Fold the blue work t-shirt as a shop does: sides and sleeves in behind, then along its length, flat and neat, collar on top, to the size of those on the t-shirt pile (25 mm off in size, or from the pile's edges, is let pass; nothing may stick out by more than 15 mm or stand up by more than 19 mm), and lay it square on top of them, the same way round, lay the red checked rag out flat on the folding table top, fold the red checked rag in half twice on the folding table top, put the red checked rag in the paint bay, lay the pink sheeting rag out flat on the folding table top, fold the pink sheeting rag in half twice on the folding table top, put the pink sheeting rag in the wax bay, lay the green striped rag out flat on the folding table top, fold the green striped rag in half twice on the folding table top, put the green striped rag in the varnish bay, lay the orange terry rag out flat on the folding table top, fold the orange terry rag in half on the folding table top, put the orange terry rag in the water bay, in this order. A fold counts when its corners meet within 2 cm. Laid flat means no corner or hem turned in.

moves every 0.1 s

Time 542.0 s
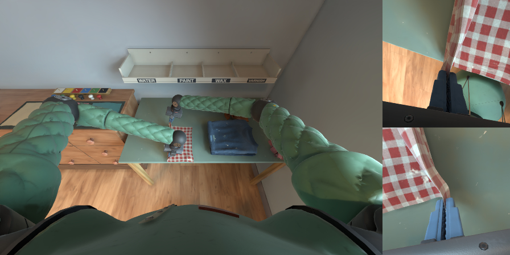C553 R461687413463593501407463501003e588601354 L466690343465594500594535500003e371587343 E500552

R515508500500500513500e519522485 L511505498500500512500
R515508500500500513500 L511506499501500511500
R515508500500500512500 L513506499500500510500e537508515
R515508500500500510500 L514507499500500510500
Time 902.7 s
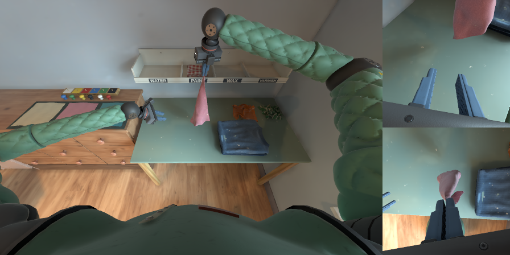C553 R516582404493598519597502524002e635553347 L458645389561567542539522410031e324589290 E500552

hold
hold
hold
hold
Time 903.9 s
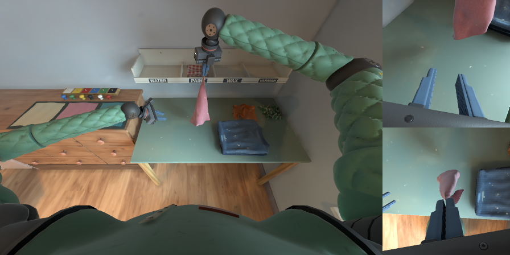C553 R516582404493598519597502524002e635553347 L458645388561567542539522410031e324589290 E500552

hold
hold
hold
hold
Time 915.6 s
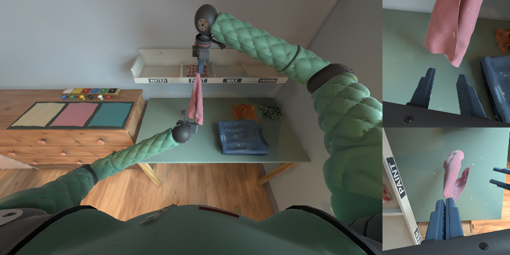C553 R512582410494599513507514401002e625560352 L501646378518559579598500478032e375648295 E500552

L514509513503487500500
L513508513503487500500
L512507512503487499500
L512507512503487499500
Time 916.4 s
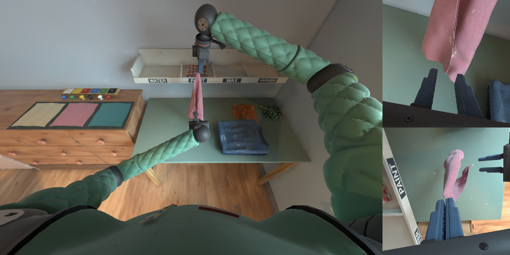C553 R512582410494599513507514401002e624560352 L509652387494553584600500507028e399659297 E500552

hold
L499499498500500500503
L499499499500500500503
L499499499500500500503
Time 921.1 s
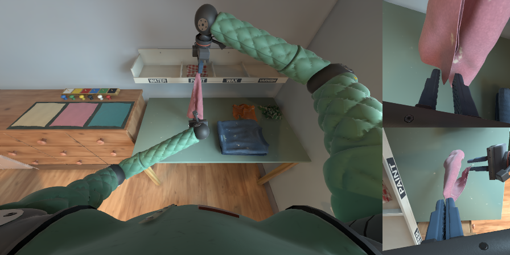C553 R512582410494599513507514401002e624560352 L508661396491554584599501511021e401658298 E500552

hold
L499498499500500499492
hold
hold
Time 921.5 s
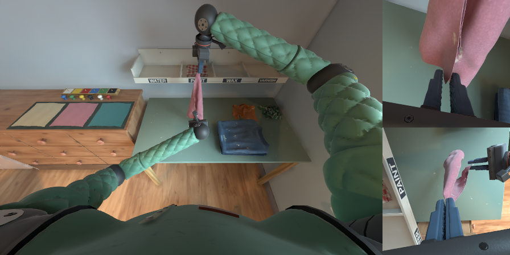C553 R512582410494599513507514401002e624560352 L508661396491554584599500511013e401659298 E500552

L500499499501500500495
hold
L499499499500500500500
hold
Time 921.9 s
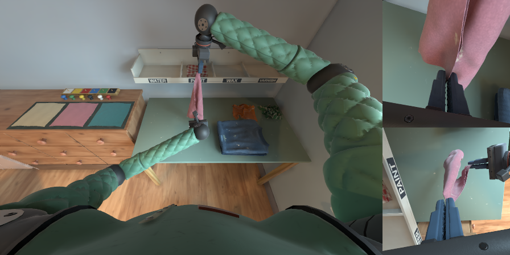C553 R512582410494599513507514401002e624560352 L508661396491553584599500511005e401659298 E500552

L499498499500500500495
hold
hold
hold
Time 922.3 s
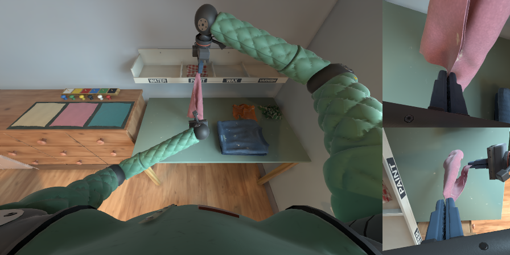C553 R512582410494599513507514401002e624560352 L508661396491553584599500511002e401659298 E500552

hold
hold
L499499499
hold
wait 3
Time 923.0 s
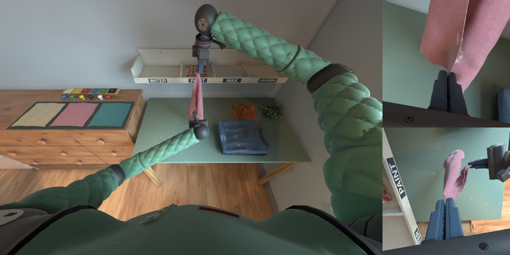C553 R512582410494599513507514401002e624560352 L508661396491553584599500511002e401659298 E500552

R499498499500498500500 L498498498499503501500
R499498499501495500500 L495496497498506502500
R498498499501492500500 L491494497498510503500
R498498499501490500500 L488493497497512504500
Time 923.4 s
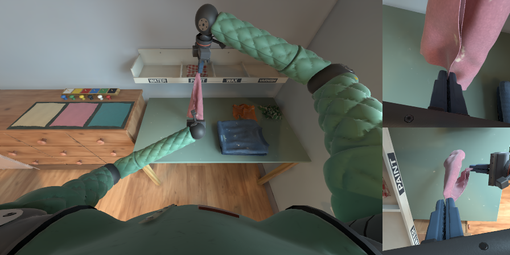C553 R512582410493599514516515402002e625560352 L505660395498555583600504500002e395656299 E500552

R499498500501489500500 L487492497496514504500e470481510
R500499501501488500500 L487491498496514504500e468478512
R500499501501488500500 L485492499496513505500
R501499501501488501500 L484491500496513507500
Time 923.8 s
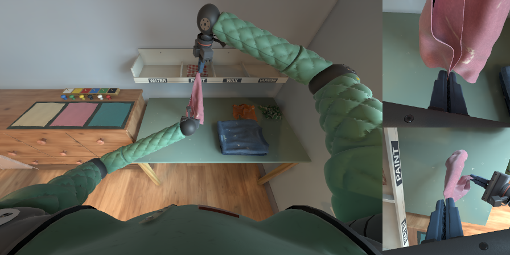C553 R512582411490599514533516407002e626560351 L500656395510561579597511479002e382648302 E500552

R501499501502488502500 L484491501496513507500
R502499501502488502500 L483491501497513507500
R502498501502488501500 L483491502497513507500
R501498502501488501500 L482490503496512507500
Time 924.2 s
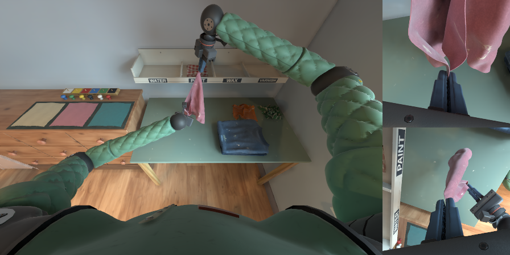C553 R513582413485598514550519415002e628561350 L492653396518566573589520460002e370638305 E500552

R500499502501488502500 L482489503496512507500
R501499502502488502500e501502499 L481488503496512507500
R502499502502488502500 L481486503496512507500
R502499502502488502500 L480485504496512507500e479467512
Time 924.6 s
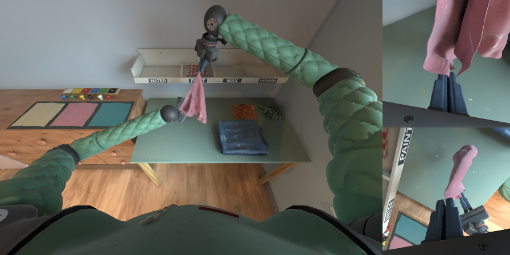C553 R513583414480597513564523426002e630562348 L484648397523572565578526443002e359625308 E500552

R501500502502489502500 L478484507495512508500
R501500503502489503500 L477483509494512508500
R502502504502489503500 L477482510494512508500
R503503504503490503500 L478481511495511508500
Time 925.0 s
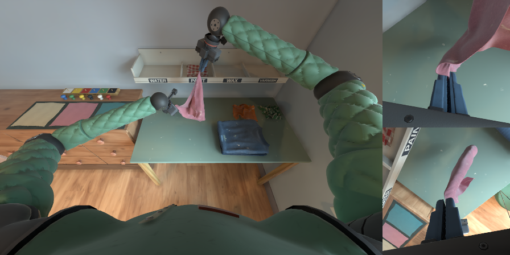C553 R514584416474596512574527439002e632564347 L474641402525580555563530428002e350611312 E500552

R503503504503490503500 L477480512495511509500
R503503504503489503500 L477480513495511509500
R502504504502489503500 L477480513494511508500
R502506503502489503500 L477481512494511508500
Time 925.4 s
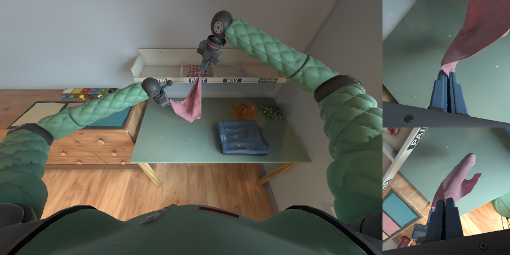C553 R514586419468594511582533453002e634567345 L464633408522587544546530417002e345598316 E500552

R503509503503489504500 L476480513494511509500
R503512504503488504500 L475480513494510509500
R503516504503488504500e500513497 L476479513493509509500
R503520503504489505500 L475479514493509509500
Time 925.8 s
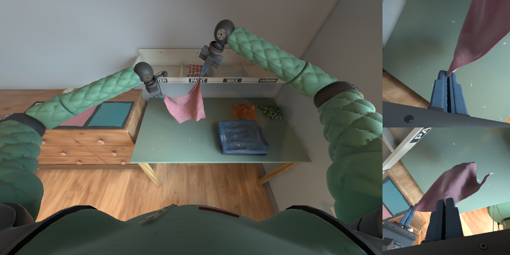C553 R515593421461592509587540469002e636572343 L452625414516593532529527408002e344588319 E500552

R503522502504489505500 L478480514493509509500
R502526501504488505500 L480482512493509510500
R502524502504489505500 L485488510493509510500
R502524502503491505500 L488494508494508509500
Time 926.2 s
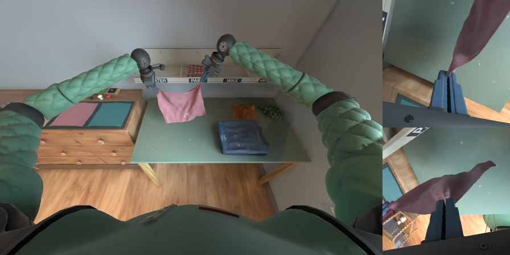C553 R516604422453588506587548487002e638580339 L444619420507598520512520403002e345580325 E500552

R502523502504493504500 L492497506494506508500
R502523501505493504500 L494498505495504507500
R502523500504494504500e498515496 L495499505495504507500
R502521500504495503500 L496501504495504507500
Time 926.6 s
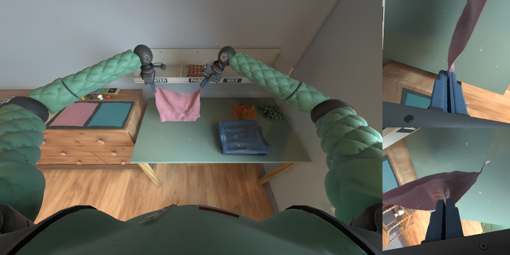C553 R516615423447585506585553498002e639586336 L441619423497599512504512401002e349577329 E500552

R502517501504495502500 L497501502496503506500
R501511501503497502500 L499500500497502504500
R500505499
R500500499500499501500 L500499498500501501500
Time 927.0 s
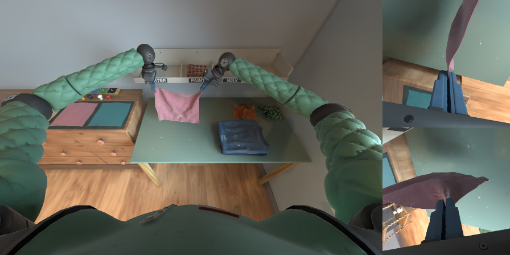C553 R516619423445583507584555503002e640590333 L440620423492599509501509400002e352576332 E500552

R500498499500499500500
hold
hold
hold
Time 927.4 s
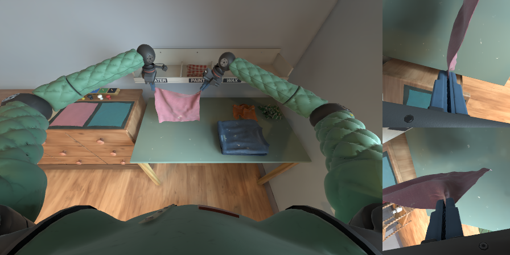C553 R516619424445583507584555504002e639590334 L440620423492599509500509400002e352576332 E500552

L502498499e506500505
Le507499506
R500498498
hold
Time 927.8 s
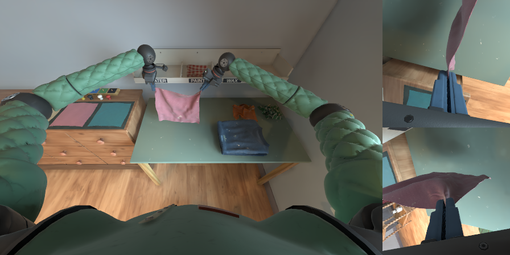C553 R516620424445583507584555504002e639590334 L441620423492599509500509400002e352576332 E500552

hold
hold
hold
hold
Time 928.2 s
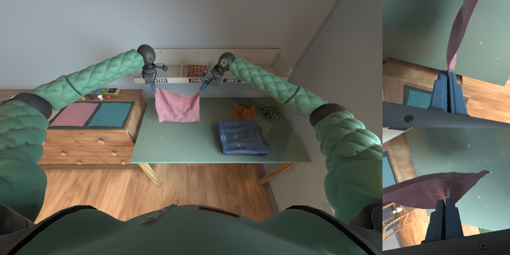C553 R516620424445583507584555504002e639590334 L441620423492599509500509400002e352576332 E500552

hold
hold
hold
hold
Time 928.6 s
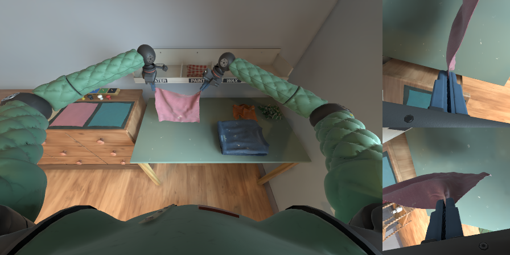C553 R516620424445583507584555504002e639590334 L441620423492599509500509400002e352576332 E500552

hold
hold
hold
hold
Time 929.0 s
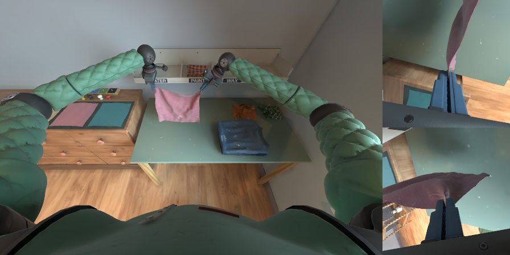C553 R516620424445583507584555504002e639590334 L441620423492599509500509400002e352576332 E500552

hold
hold
hold
hold
R500502503500500501500 L500501502
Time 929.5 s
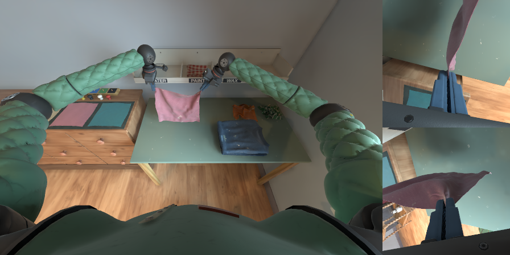C553 R516620424445583507584555504002e639590334 L441620423492599509500509400002e352576332 E500552

R501506507 L499505506499500501500
R501510509499500501500 L498509509
R501512510499500502500 L498512510500500502500
R500513507 L498513507500500502500
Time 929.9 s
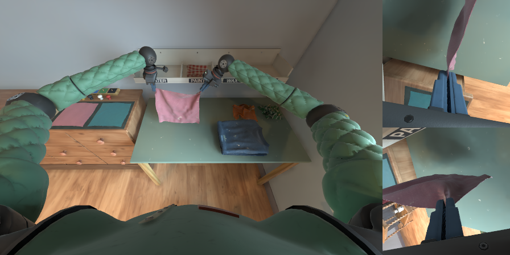C553 R516624428443582506582557503002e637592334 L440624427490599508500508400002e354577334 E500552

R500513504500500501500 L498512503500500502500
R500512500502500501500 L498512499501500502500
R501512496504500501500 L498513496503500501500
R501512492504500501500 L498513493505499501500
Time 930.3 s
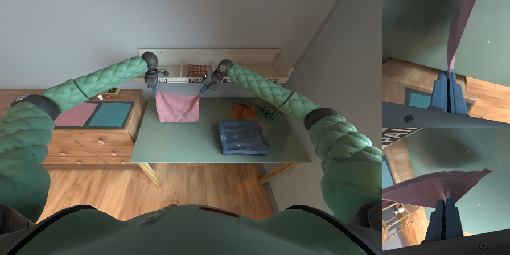C553 R516630429442581508582558504002e637596332 L439631428488599509500509400002e354579333 E500552

R501513490504500501500 L499513490505499502500
R501513488505500501500 L499513488504500502500
R502513487505500501500 L499514487504500501500
R501514485505500501500 L499514486506500501500
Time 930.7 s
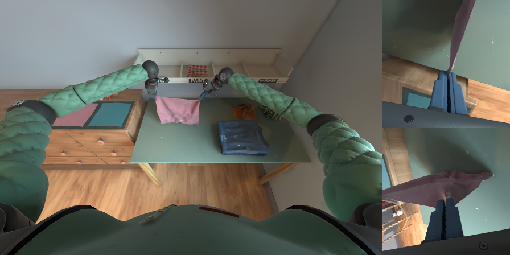C553 R517637424441580513581558508002e641600328 L438637423486598516500516401002e351582329 E500552

R501513484505500501500e505507492 L500513485507500500500
R500514481506500500500 L500513483507501500500e494508491
R500512480506499500500 L500512482507500500500e493506491
R499514477506499500500 L500513480507500500500
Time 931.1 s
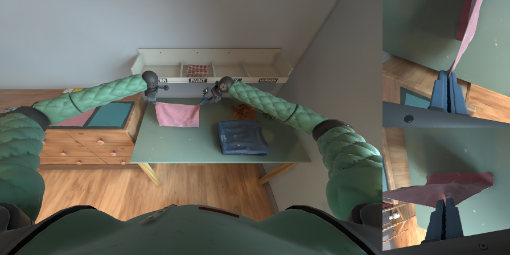C553 R516643417441578520581558514002e645602322 L438643417485595526500527404002e346584324 E500552

R500515476506500500500 L501514478508500500500
R500514477506500500500 L500514476508500500500
R500515476506500500500 L501515475507500500500
R500514477506500500500 L500515478507500500500
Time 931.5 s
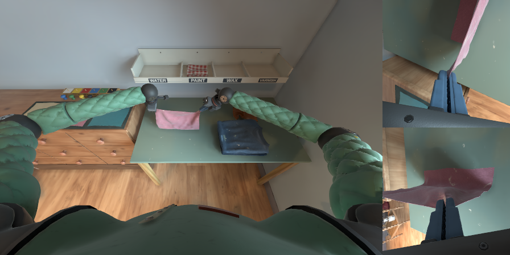C553 R516650407441576527581556519002e650606315 L438650407485592537500537407002e341588317 E500552

R500514477506500500500 L500516479507500500500
R500515477505500501500 L500517479507500500500
R501516477505500500500 L500518480507500500500
R501517478506500500500 L501517480507500500500
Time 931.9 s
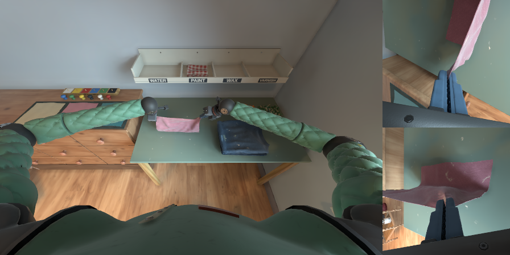C553 R516656398441574533581554523002e653611308 L438658399485587546500547412002e337592310 E500552

R500517479506500500500 L501517479507500500500
R500517478506500500500 L499517479508500500500
R500517477506500500500e502511485 L499516479508500500500e497508489
R500517477505500500500e502511485 L500516479507500500500
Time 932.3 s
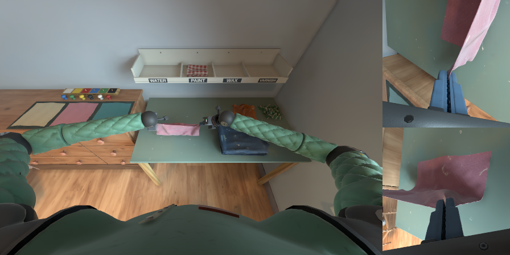C552 R516665388441570539581552528002e656616300 L438666390485581556500557418002e335597304 E500552

R500518478505500500500e500513484 L501516478506500500500
R499518479505500500500e500514483 L500518478507500500500
R499516480506500500500e499514483 L500518479507500500500
R500518479505500500500 L501519479506500501500
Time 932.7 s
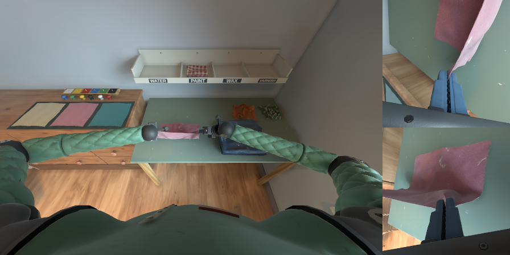C552 R516673380441567545581549532002e657622291 L438674381486576564501565424002e333601298 E500552

R501520478504500500500 L501520479505500501500
R502520479504500500500 L500519479505500500500
R501520479505500501500 L500519479506500500500
R501520478505500500500 L500519479506500500500
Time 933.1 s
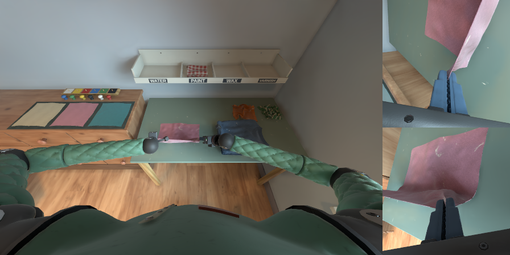C552 R516682371441564549580548535002e657629281 L438684372485570570500571429002e333607292 E500552

R500520479504500500500 L500519480505500500500
R500518481504500500500 L500518480505500500500
R500517481504500500500 L500517481505500500500
R499516482504501500500 L500514483504500500500
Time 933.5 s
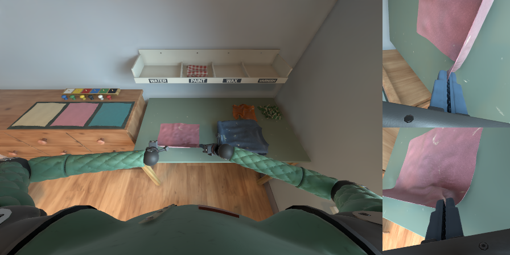C552 R516691362441561553581545538002e656635271 L438692364485565575500576435002e333612287 E500552

R499515483503501500500e496511484 L501513483503500500500
R500514484503500500500 L501513484503500500500
R501513485 L500513485e503506497
R501511486502500500500 L500512487502500500500e503505499
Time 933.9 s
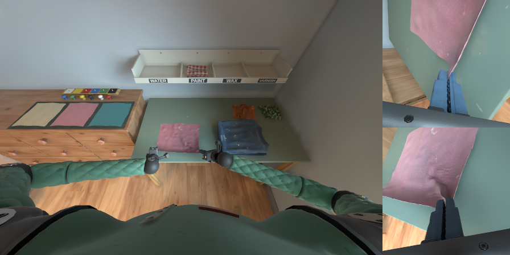C552 R516698356441559555581544540002e655639263 L438698358485562577500578438002e334616284 E500552

R501511487502500500500 L500511488503500500500
R501510488502500500500 L500511488
R501509489502500500500 L500509488502500500500
R500506490502500500500 L501506491502500500500
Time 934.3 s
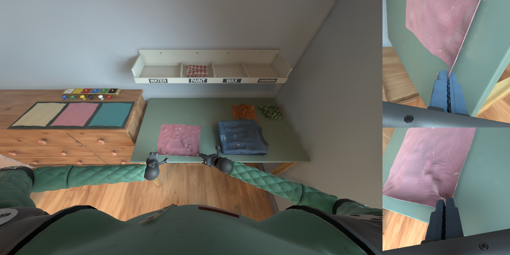C552 R516702351441557557581543541002e654642256 L437703353485559579500580440002e335618282 E500552

R499504493502500500500 L501504494
R500501496 L501501497
hold
hold
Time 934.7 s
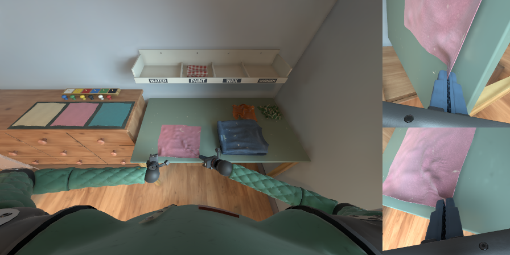C552 R516704349441556558581542542002e653643254 L438705352485559580500581441002e335619281 E500552

hold
hold
R502500498 L500499499501500500500
R504501497501499501500 L500500499502500500500
R506501496 L500501498
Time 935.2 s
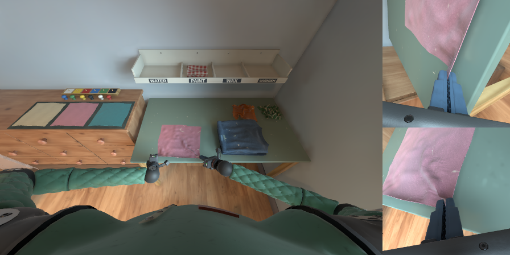C552 R517704349440556558580542542002e653643253 L438705352485558580500581442002e335620281 E500552

R506501496
R506501496500499501500 L499500498501500501500
R506501496 L499500498502500501500
R506502497501499500500 L499500497502500500500
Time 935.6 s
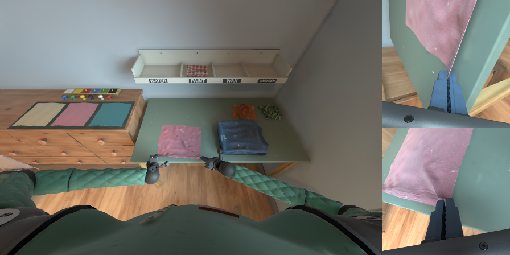C552 R519705348439555557579543543002e655641252 L438706351485556581500582443002e335620280 E500552

R506502497501499500500 L499500497
hold
R504500499
hold
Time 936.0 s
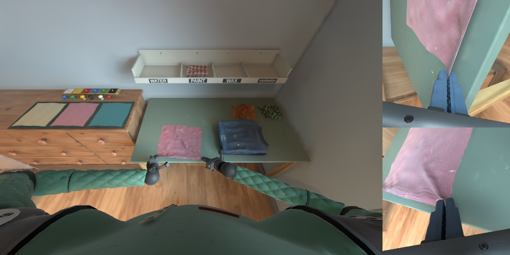C552 R520705347438554557578544545003e656641251 L438706351486556582500583444002e335620280 E500552

hold
hold
R502499499500501499514 L499499499500500500514
R501498499500501499508 L499498499500500500508
R501497499 L500497499
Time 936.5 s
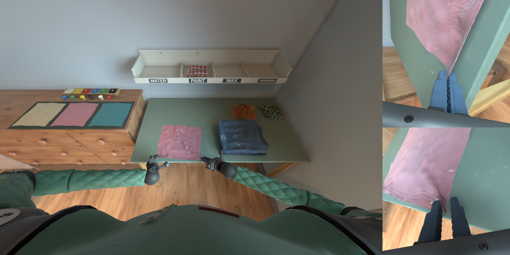C552 R520705347438554557579543544017e656641250 L437706351486556582500583444005e335620280 E500552

R500496499 L502496500501500501511
R499496499500500500506 L502496500
R500496499500500500508 L501496498500500500508
R503496498 L500496494
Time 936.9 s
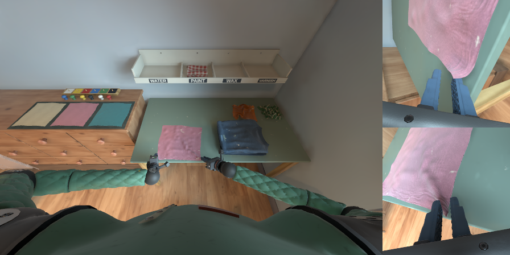C552 R520704347438554557579543544019e656640251 L438705351486555582500583444017e335620280 E500552

R507496495 L500497489
R511496493 L500497485
R513497492501500500504 L500497484500500500503
R511497491501499498500 L500497485e498499499
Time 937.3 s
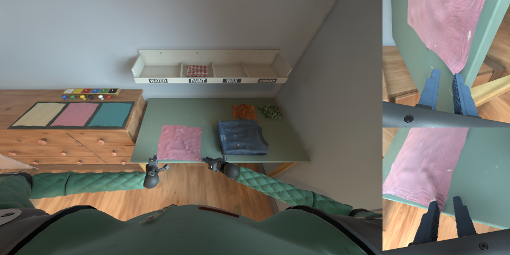C552 R524703345438554557579543544023e659637248 L438704345486555582500583444020e334620277 E500552

R507496491502498496500 L500497487500501499500
R504493492504497491500 L501495490499502498500
R502491491506496487503 L501493491498502498504
R502489491507495485500e504492512 L501492492498503498500
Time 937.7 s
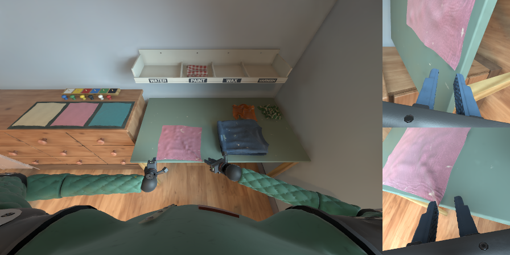C552 R526700341443558558581530550026e662634248 L438702341489557581500582443024e332618276 E500552

R501488490507495484500e504493513 L502491492498503498500
R502487492507495484500e502495512 L502491493498503498500
R503488493507495484504e501496511 L501491493499503498505
R502489494507496485500e500498512 L501491494499503498500
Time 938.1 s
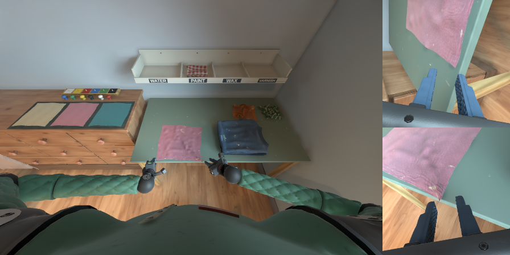C552 R527696337454565560581504558030e664632252 L439699338494559580500580440029e329614275 E500552

R501490496507495485500 L502492496498503498500
R501494497506494485500 L501493497498503498500
R501495499506494485500 L501495498498503498500
R501497499505493485500 L501496499498503499500
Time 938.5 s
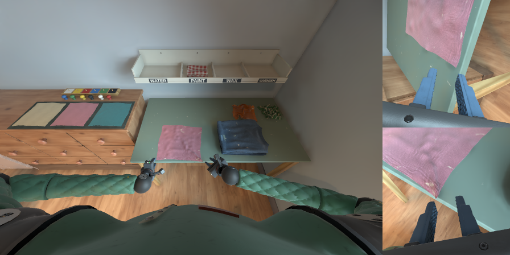C552 R527693336464568564574480564030e663631257 L439696337500562578500578438029e327610274 E500552

R500497499504491486500 L501496499498502500500
R498497499504491486500 L501496499498502500500
R497497499505491485500 L502495499498503500500
R497497499505491485500 L501495499498503500500
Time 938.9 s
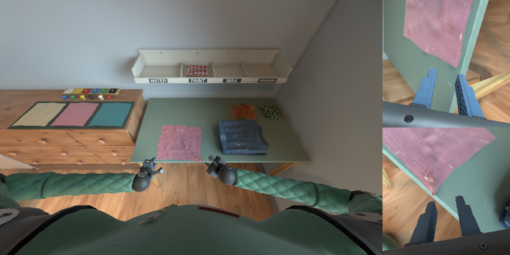C552 R527692336471571564558460571030e661632264 L440695336503564576497576436029e325608274 E500552

R497497500504491486500 L501496500498502500500
R496497501504491486500 L502496500498502500500
R496498500504492486500e491502520 L502496500498502500500
R495497501504492486500 L502497501498502500500
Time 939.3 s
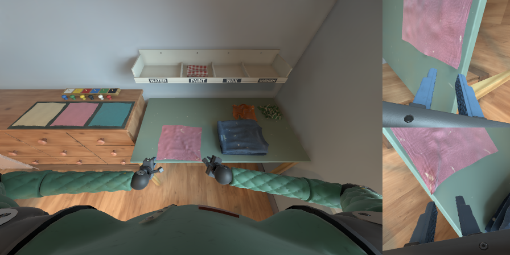C552 R525692336478573565537445574030e658632271 L440693337505567574495574433029e324606275 E500552

R493497502504491485500 L502497502498502500500
R493498502504491485500 L501497502499502500500
R493497503505491486500 L501497502499503500500
R493498503505491486500 L502498503498503500500
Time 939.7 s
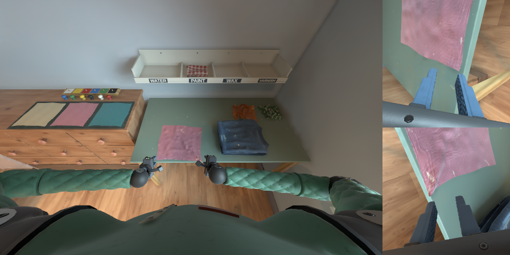C552 R522691338485572567513434574030e653635278 L441693338508569572493573432029e324604275 E500552

R493498504504492486500 L502498504498502500500
R494499504503494489500 L502498504498501500500
R496499503502495492500 L501499503499501501500
R498499501501497496500
